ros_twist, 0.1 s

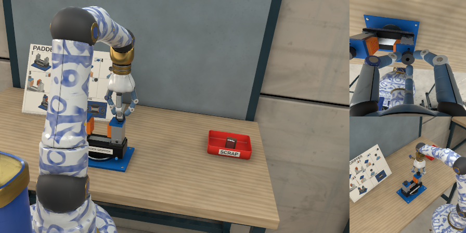R 490 39 185, 1 0 -100, -29 -96 -1, 31, tips 0 -24 146, 22 9 146, -17 15 146. Camera -469 -332 706, 88 17 -45, 24 -97 10

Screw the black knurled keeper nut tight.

twist: {linear: {x: -0.042, y: -0.007, z: 0.108}, angular: {x: 0.00, y: 0.00, z: 0.00}}
gripper: {position: 0.055}
thumb: {thumb_x: 0.000, thumb_y: -0.060, thumb_z: 0.007}
index: {index_x: 0.044, index_y: 0.035, index_z: 0.006}
middle: {middle_x: -0.056, middle_y: 0.022, middle_z: 0.008}
